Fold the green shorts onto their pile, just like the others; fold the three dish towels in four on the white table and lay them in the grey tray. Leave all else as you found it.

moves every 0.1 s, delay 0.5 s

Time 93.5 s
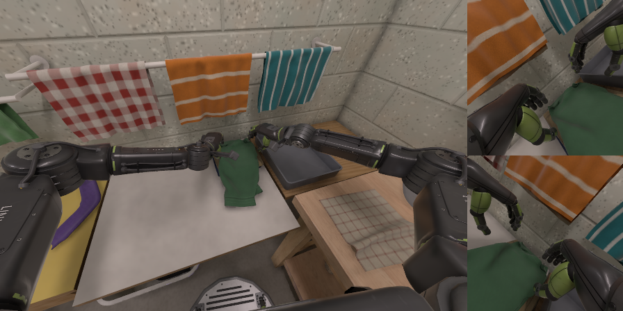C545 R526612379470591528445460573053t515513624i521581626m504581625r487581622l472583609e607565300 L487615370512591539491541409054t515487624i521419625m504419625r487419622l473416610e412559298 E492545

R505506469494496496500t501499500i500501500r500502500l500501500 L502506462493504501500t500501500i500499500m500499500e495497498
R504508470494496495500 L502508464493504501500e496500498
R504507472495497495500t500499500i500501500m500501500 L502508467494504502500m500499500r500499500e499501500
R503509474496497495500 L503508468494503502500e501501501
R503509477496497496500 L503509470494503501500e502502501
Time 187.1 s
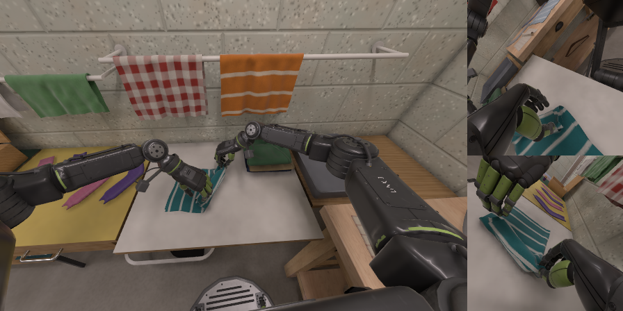C545 R492633367491600501401491509000t517544622i521558626m504558626r488552621l472553609e573570317 L468628326499600505403498526035t515478625i521428625m504428625r487427622l473425610e391566283 E492545

L500500499
hold
R500499499
hold
L500499500
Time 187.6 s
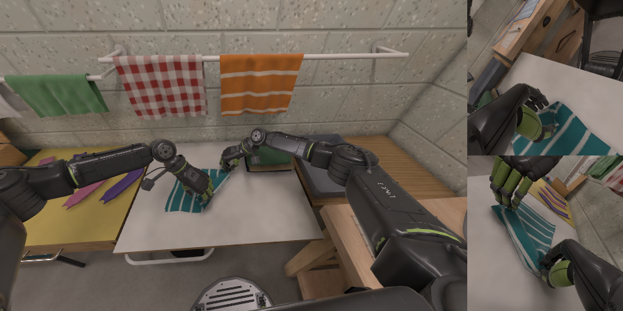C545 R496640367490599501401490507000t517544622i521558626m504558626r488552621l472553609e575576315 L468632327491599509407488534040t515481625i521426625m504426625r487426622l473423610e395565286 E492545

L499502501
L498506502
L496508504
L495509505501500501500
L496509504
L497508504
L498504502
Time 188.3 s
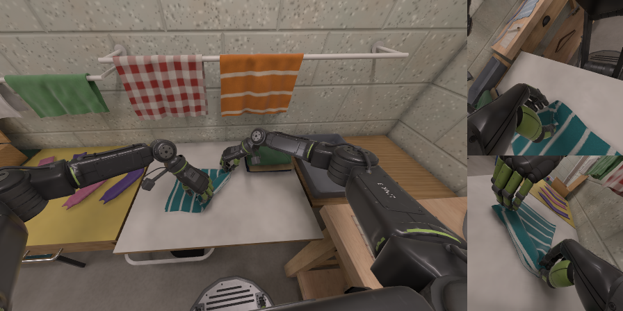C545 R496640367490599501401490507000t517544622i521558626m504558626r488552621l472553609e575576315 L467632327491599509407488534040t515481625i521426625m504426625r487426622l473423610e395566286 E492545

hold
hold
hold
hold
L500500499
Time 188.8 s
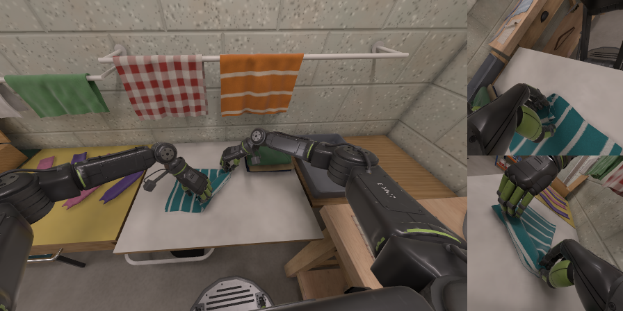C545 R496640367490599501401490507000t517544622i521558626m504558626r488552621l472553609e575576315 L465637330490599509407487534040t515481625i521426625m504426625r487426622l473423610e396568287 E492545

L500501500
hold
L500501499
hold
L500501499
L501500499
L505500498
L510501496
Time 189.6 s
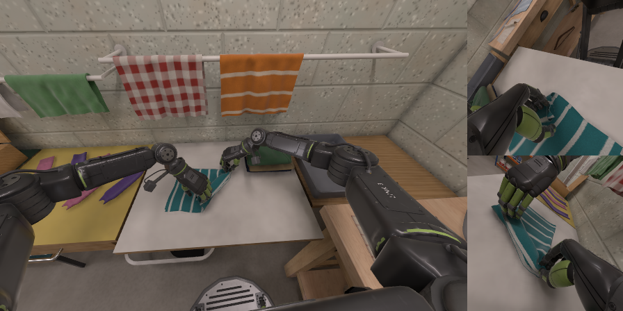C545 R496640367490599501401490507000t517544622i521558626m504558626r488552621l472553609e575576315 L465638330490599509407487534040t515481625i521426625m504426625r487426622l473423610e396569287 E492545

L513502495
L514502495
L514503496
L514503495
L513503495
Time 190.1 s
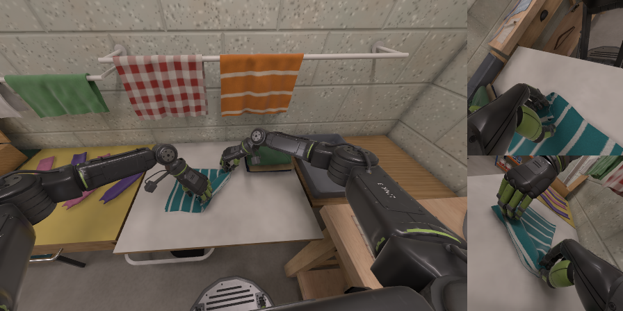C545 R496640367490599501401490507000t517544622i521558626m504558626r488552621l472553609e575576315 L465639330490599509407487534040t515481625i521426625m504426625r487426622l473423610e397569287 E492545

L513503495
L513502495
L513501495
L513501495
L513501496
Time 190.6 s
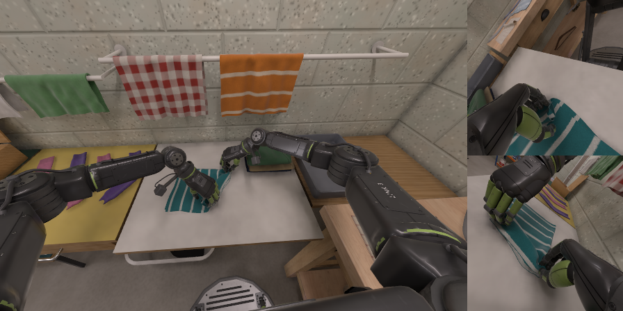C545 R496640367490599501401490507000t517544622i521558626m504558626r488552621l472553609e575576315 L473641328490599509407487534040t515481625i521426625m504426625r487426622l473423610e400571289 E492545

L513501496
L513501495
L513501495
L513501495i500498501
L513502495i500497501m500499501
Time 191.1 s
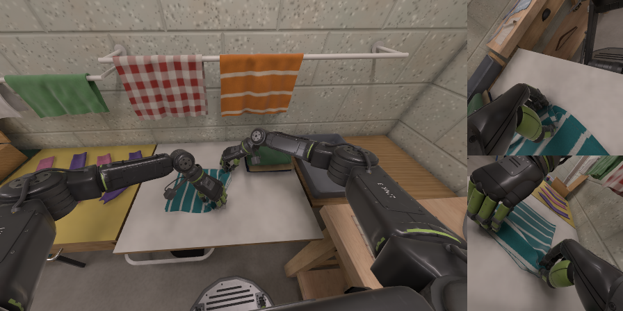C545 R496640367490599501401490507000t517544622i521558626m504558626r488552621l472553609e575576315 L480643326490599509407487534040t515481625i521426625m504426625r487426622l473423610e404572291 E492545

L513502495
L513502495i500495501m500498501
L513502495i500494501
L512502495m500497501
L512502494i500493501
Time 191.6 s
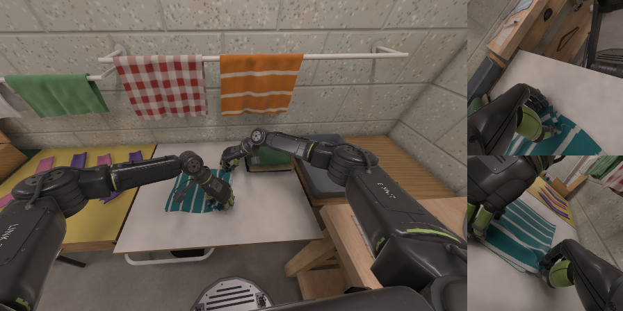C545 R496640367490599501401490507000t517544622i521558626m504558626r488552621l472553609e575576315 L487643324490599509407488534039t515481625i521428625m504427625r487426622l473423610e408573294 E492545

L508502495m500497501
hold
Li500493500m500497501
hold
hold
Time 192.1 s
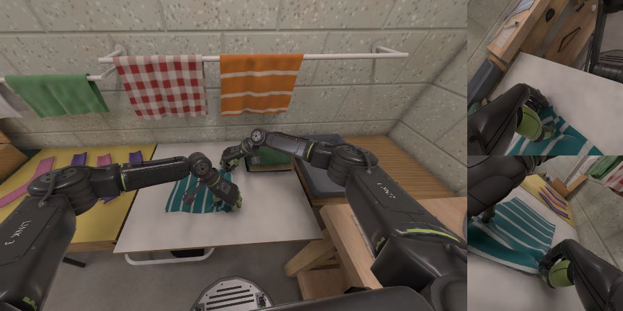C545 R496640367490599501401490507000t517544622i521558626m504558626r488552621l472553609e575576315 L493643323490599509407488534039t515481625i521428625m504427625r487426622l473423610e412574296 E492545

hold
Li501496501m500496501
L500503498500500500500
L499503499499501497500m500496500
L498503498498501495500
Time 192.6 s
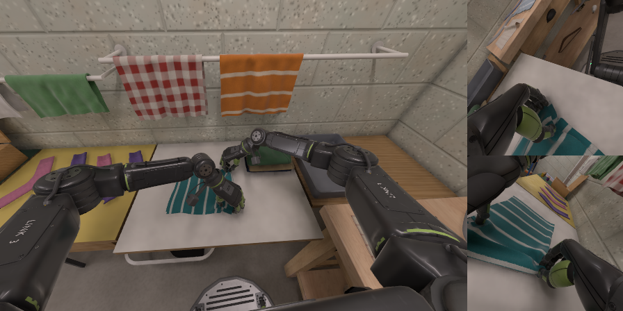C545 R496640367490599501401490507000t517544622i521558626m504558626r488552621l472553609e575576315 L496643322490599509407488534040t515481625i520426625m504426625r487426622l473423610e413574296 E492545

L498503498498500494500i501497500
L498503499498500495500
Lm501499500
Lt500498500i500499500m500499500r500503500l500504500
L499501498500500500500t501490499i500504500m500502500
L498502498t501483496i500508499m500504499
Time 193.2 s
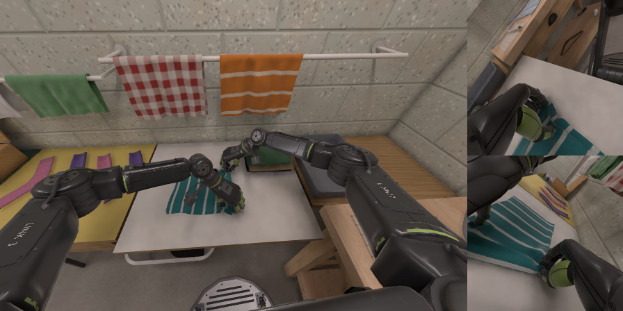C545 R496640367490599501401490507000t517544623i521558626m504558626r488552621l472553609e575576315 L496643322495600508406493534042t515481625i521424626m504424625r487426622l473423610e412576295 E492545

L497502499t502480495i500511498m500506499r500502500l500502500
L496502500t501485495i500510498m500506499r500503500l500503500
L496501500t501491498i500507499m500505500r500504500l500503500
L496501500t500495499i500505500m500504500r500504500l500504500
L496501500t500496500i500504500m500503500r500504500l500504500
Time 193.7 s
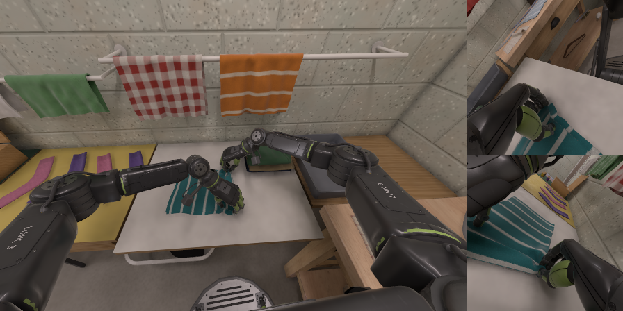C545 R496640367490599501401490507000t517544623i521558626m504558626r488552621l472553609e575576315 L496643322500600506406498534036t515476624i521426625m504425625r487428622l473427610e411578294 E492545

L496502500t500496499i500505499m500503500r500504500l500504500
L496502500t500496499m500504500r500504500l500503500
L496502500t500496499i500505499l500503500
L496502500t501495499m500503500r500502500
L496502500m500503500r500502500l500502500
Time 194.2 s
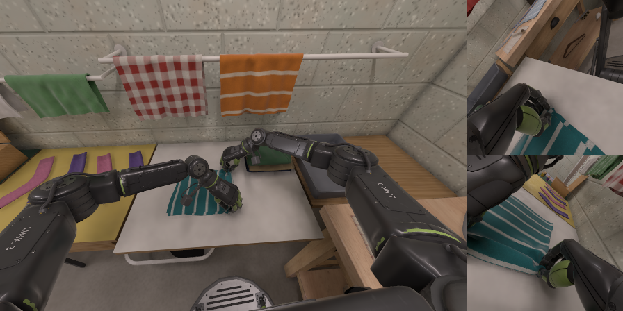C545 R496640367490599501401490507000t517544623i521558626m504558625r488552621l472553609e575576315 L495644322500600506406498534008t516458620i521437624m504433624r487433621l473431610e410578293 E492545

L495503500t501494498i499505499m500504500r500502500l500502500
L495503500i499506499r500502500
L495503500t501494498l500502500
L495503500i500507498m500504499r500502500
L495503500t501493498l500502500
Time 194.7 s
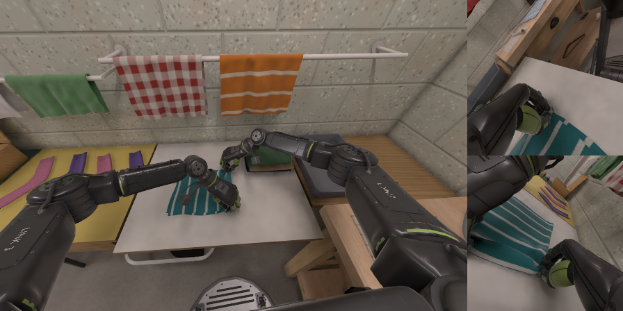C545 R496640367490599501401490507000t517544623i521558626m504558625r488552621l472553609e575576315 L494644322501600506406498534003t516456620i521440624m504436624r487438622l472436610e409578293 E492545

L495502500i500507498r500502500
L496503500
Lt501492497m500504499
Li499508498l500501500
L498502499r500501500
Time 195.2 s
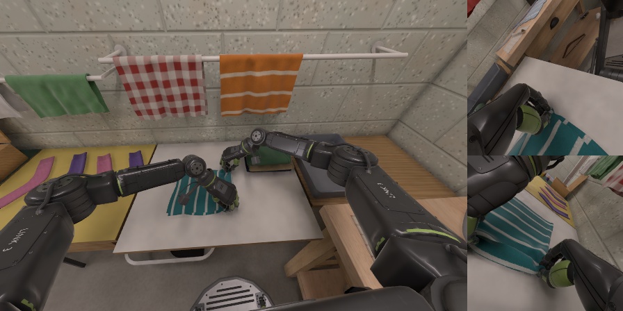C545 R496640367490599501401490507000t517544623i521558626m504558625r488552621l472553609e575576315 L493644323501600506406498534002t516455620i521440624m504438624r487441622l472439610e409578293 E492545

Lm501504499
Li500509497l500501500
Lt501491496m500504499r500501500
hold
R499497499 L497501500
R497493499 L496496500499499499500
R495490498 L495491501498498498500l500501500
R493487498500501500500 L494486500498497497500
R492486499 L494484500498497497500
R491487499e495491503 L493484500498497497500
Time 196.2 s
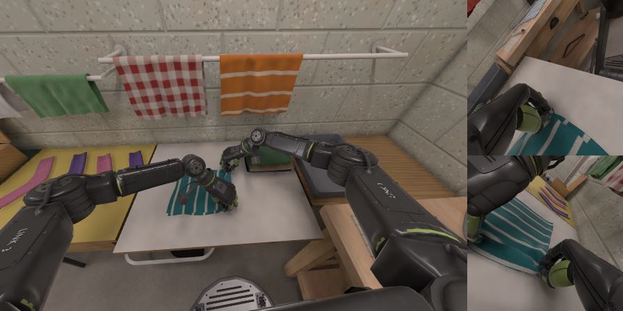C545 R496640367490599501401490507000t517544623i521558626m504558625r488552621l472553609e575576315 L492644323500600506406498534000t516455621i521441625m504440624r487444622l472441610e409578293 E492545

R490488498500501500500 L491486501498497497500
R488488498 L489487501498496496500
R487489498500501500500 L488488500497496495500
R486490499500502500500 L487488500497495495500
R485490500500502499500 L486489500498495496500
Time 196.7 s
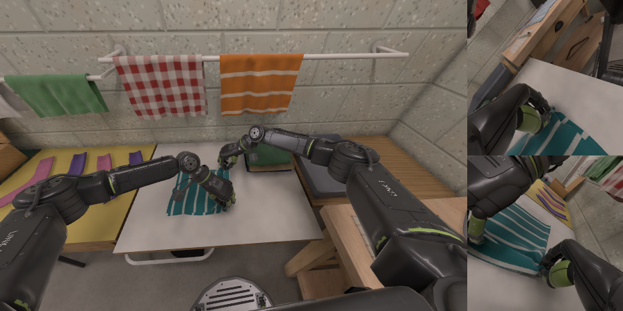C545 R494635367490599501401490508000t517544623i521558626m504558625r488552621l472553609e574573316 L490639323504600503405503531000t516455621i521441625m504441624r487444622l472442610e405577291 E492545

R485491499 L485490500498495496500
R484492499500501499500 L484492500498496496500
R485494499500502499500 L484494500498496496500m501503499e488499489
R485494500501502499500 L485495499499496496500e488498489
R487495500501501499500 L486497499499496497500
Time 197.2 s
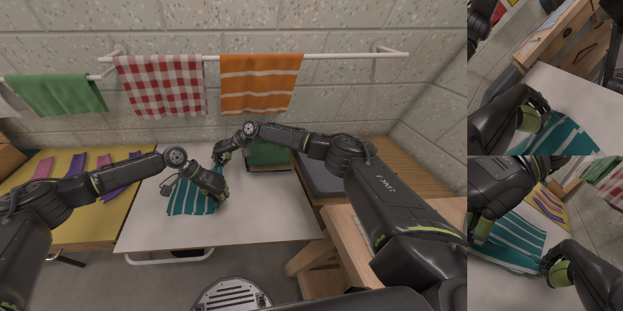C545 R487630367490599501401490510000t517544623i521558626m504558625r488552621l472553609e571569318 L485632324512599499403511523000t516455621i521441625m504441624r487444622l472442610e399576287 E492545

R489497499500501499500 L489498499499497497500m500503499
R494498499 L494498499
hold
Lt501490496r500501500
hold
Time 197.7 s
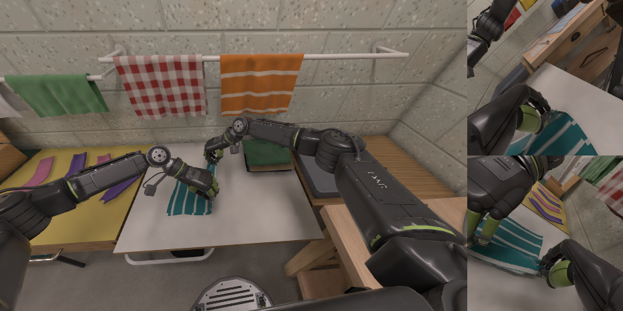C545 R480627367492600501401492513000t517544623i521558626m504558625r488552621l472553609e564567319 L477629324518598497403519515000t516455621i521441625m504441624r487444622l472442610e392576280 E492545

hold
R495500498 L495500499500497501500
R488500498500501500500 L489501498501494503500
R482501497500501501500 L485502497501492504500
R482502497501502501500e483501501 L485502497500491504500
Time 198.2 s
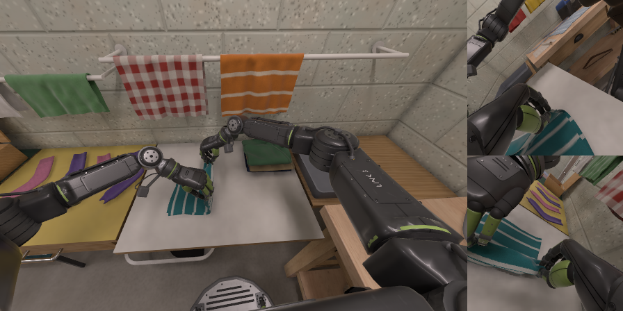C545 R476626367493600501401493514000t517544623i521558626m504558625r488552621l472553609e561566320 L474628324522597497403522512000t516455621i521441625m504441624r487444622l472442610e390576278 E492545

R481504497501502501500e482501500 L485503497500490505500i499509497
R481505498501502502500e482505499 L486505498501491506500
R481507497500502502500e483507497 L487506498501491507500
R481507497501503503500e482507499 L488506498500491507500
R482508497501503503500 L490508497500492508500
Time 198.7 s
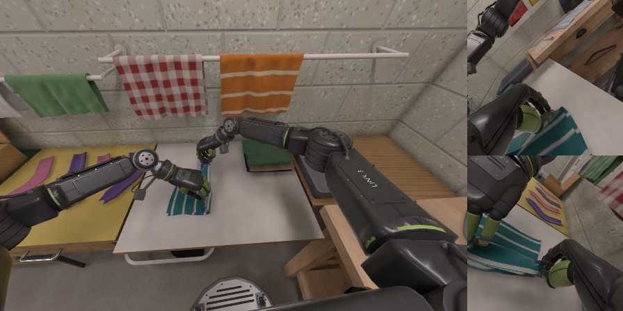C545 R471627367493600501401493515000t517544623i521558626m504558625r488552621l472553609e557567320 L469629324519598499402519505000t516455621i521441625m504441624r487445621l472442610e386575275 E492545

R484511497501502503500 L491509497500492509500
R486511497501502503500 L493509498500493508500
R487512497501502503500 L494510498500494508500
R489512498501502503500 L496510497500495508500
R491510497501502503500 L498508497500496507500
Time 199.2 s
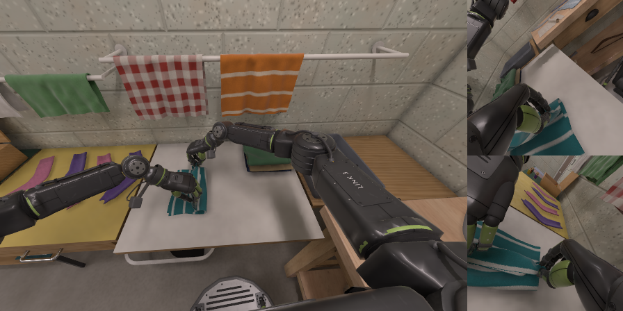C545 R461630366490599502402489519000t517544623i521558626m504558625r488552621l472553609e549568320 L461632323508600502401508488000t516455621i520441625m504441624r487445621l472442610e382572270 E492545

R496505498 L499504499500498504500i500509497
hold
Lm500504499
hold
hold
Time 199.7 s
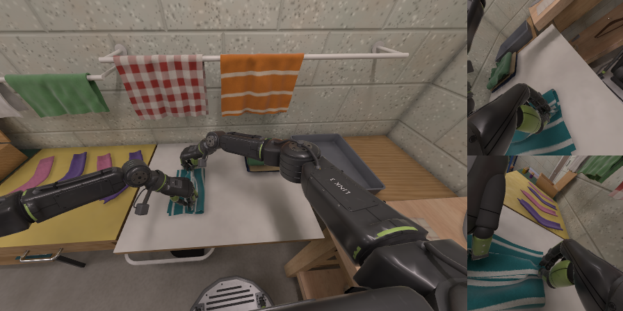C545 R452637365485599504404484522000t516544622i521558626m504558626r488552621l472553609e542574317 L457638322493600501403493476000t515455621i520441625m504441624r487445621l472442610e382570270 E492545

Li500510497l500501500
hold
Lt501489496r500501500
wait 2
R502499498 L501500499t501488495m500504498l500501500
R502501498 L501501499i499510496r500501500
R501502499 L501502499
hold
R500499499t500512495i499489496m500494498r500501500l500501500 L500500498t501490496i499509497r500499500l500499500
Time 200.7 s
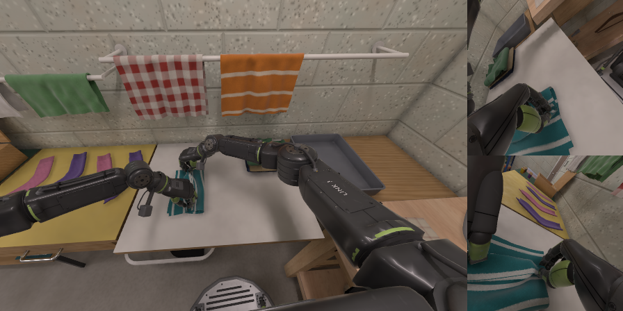C545 R451639365483599504404483523000t516544622i521558626m504558626r488552621l472553609e541576317 L456639322489599501404490474000t516455622i522441625m504441625r487445621l472443610e382570271 E492545

R499498499t500503499i499494498m500498499r500504500l500504500 L498499498t500500499i499504498m500500499r500495500l500496500
R497498499t499491501i500502499m500504499r500510500l500507500 L496498497t499513502i500496500m500494500r500489500l500492500
R495498499t499487502i500505500m500505500r500511500l500510500 L494498497t499517503i500493501m500493501r500489500l499490500
R494498498t499484502i500508500m500508500r500509500l500506500 L493498497t499517502i500490501m500492501r500491500l500493500
R494498498t499491501m500505500r500506500l500507500 L492499496t500509501i500494500l501493500
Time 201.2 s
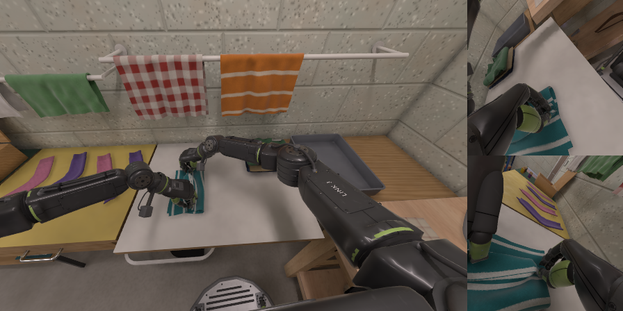C545 R451640365483599504404483523000t516544622i521558626m504558626r488552621l472553609e541576317 L456640322489599501404490474000t516455622i521441625m504442625r487446621l472444610e382570271 E492545

R494499499t500496500 L492499496i500498500m500498500
R494499499 L493499496
R493499499 L493499497
R494498499 L493499497
R494498499 L493500497
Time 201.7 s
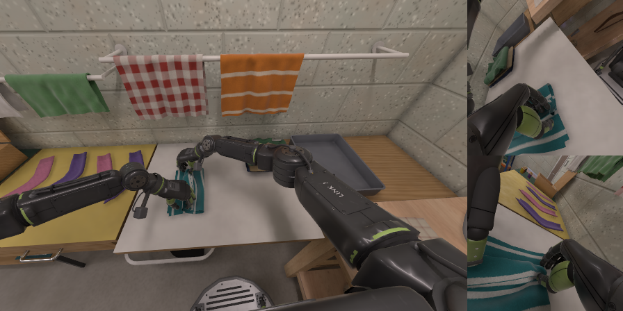C545 R448639365483599504404483523019t515530624i521564625m504564625r488564621l473563609e538576316 L452640321489599501404490474024t515472624i521434626m504434625r487434621l472434610e381570268 E492545

R494499500 L493500496
R494499499 L492500496
R494499498 L492499496
R494499498 L493499497
R494499499 L493500497
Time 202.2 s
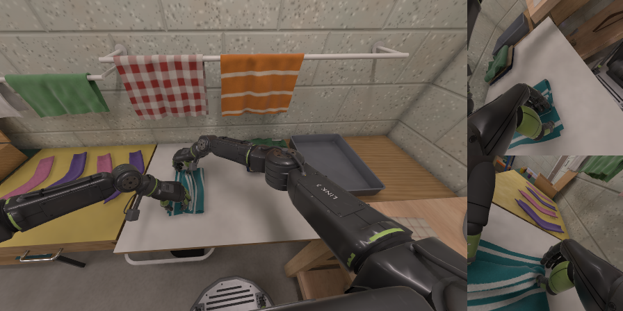C545 R444640365483599504404483523023t515528624i521566625m504566625r488566621l473567610e533577315 L448640320489599501404490474027t515474624i521433626m504433625r487432621l473430610e378569265 E492545

R494499499 L493500497
R494499499 L493500497
R494499498 L492500496
R494499498 L492500496
R496499499 L495499497
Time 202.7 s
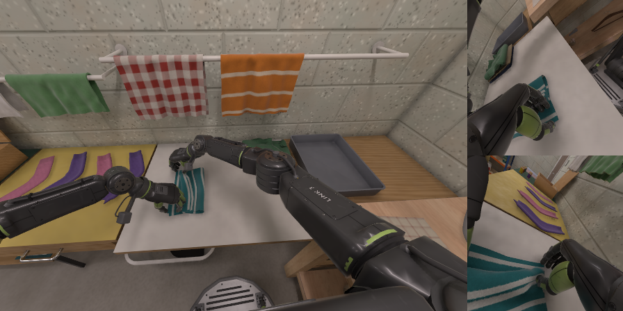C545 R440640366483599504404483523023t515528624i521566625m504566625r488566621l473567610e527577312 L443640319489599501404490474027t515474624i521433626m504433625r487432621l473430610e376569261 E492545

R499498498
hold
hold
hold
L501493500499501501500t500501500i500498500m500498500r500498500l500498500
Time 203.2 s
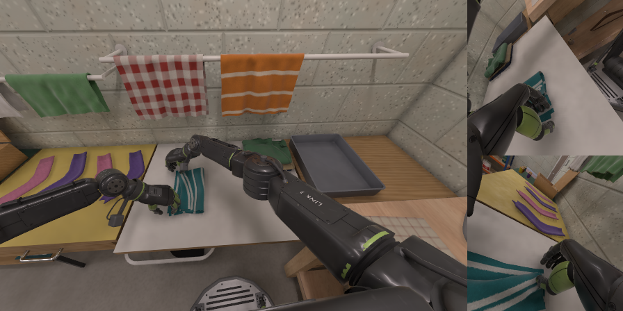C545 R436640366483599504404483523023t515528624i521566625m504566625r488566621l473567610e519577309 L439641317489599501404490474027t515474624i521433626m504433625r487432621l473430610e375568258 E492545

L502488500498503502500t500503500i500496500m500496500r500496500l500496500
L505485501498505502500
L507486503498506502500t500505500i500496500m500496500r500496500l500496500
L510489505499506502500
L513493507499507502500t500504500i500496500m500496500r500496500l500496500
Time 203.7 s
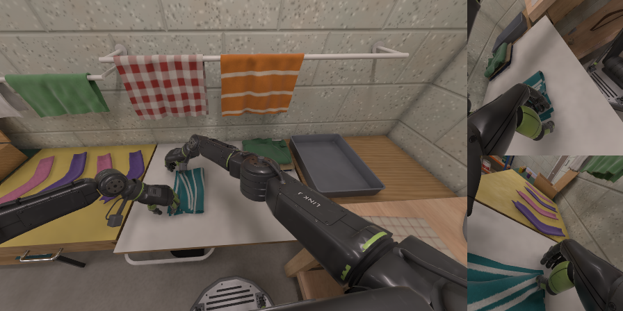C545 R436640366483599504404483523023t515528624i521566625m504566625r488566621l473567610e517577307 L439641317489599501404490474027t515474624i521433626m504433625r487432621l473430610e375568257 E492545

L517495509499508502500t500503500
L520496510499509502500t500503500i500497500m500497500r500497500l500497500
L521496511499508502500
L519497509499507502500
L513499505
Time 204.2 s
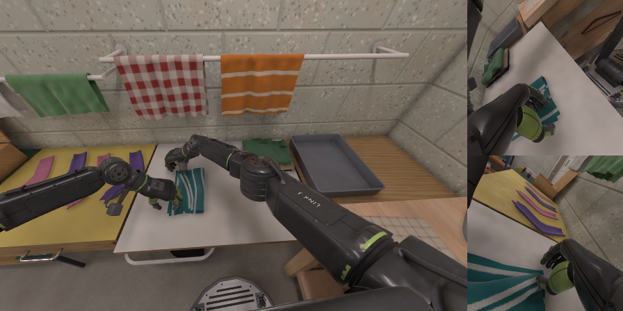C545 R436640366483599504404483523023t515528624i521566625m504566625r488566621l473567610e517577308 L442635319486599499402486484038t515479624i521427626m504427625r487427622l473424610e377567262 E492545

L508503502500502500500
L504509500
L502512499e503503503
L501508499
hold
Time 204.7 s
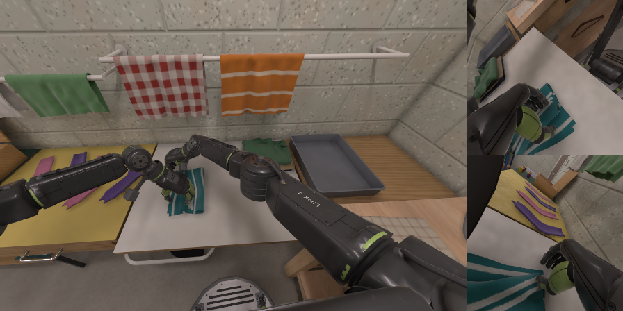C545 R436640366483599504404483523023t515528624i521566625m504566625r488566621l473567610e517577307 L451634324482598500402482499044t515483624i521424626m504424625r487423622l473421610e384568274 E492545

L502499499
hold
hold
L501499499
L501500499
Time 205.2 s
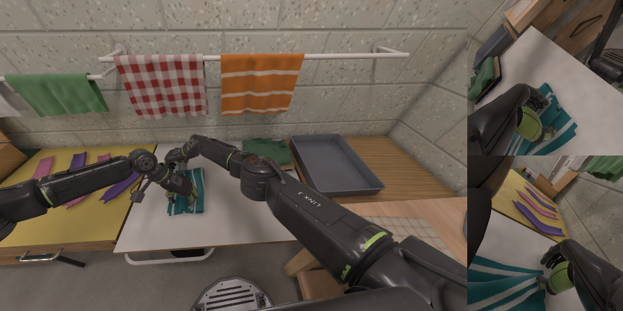C545 R436640366483599504404483523023t515528624i521566625m504566625r488566621l473567610e517577308 L452638325482598500402482499044t515483624i521424626m504424625r487423622l473421610e386569276 E492545

L500501499
L500501499
L501502499
L501502499
L501501499
L500500499
L497501499
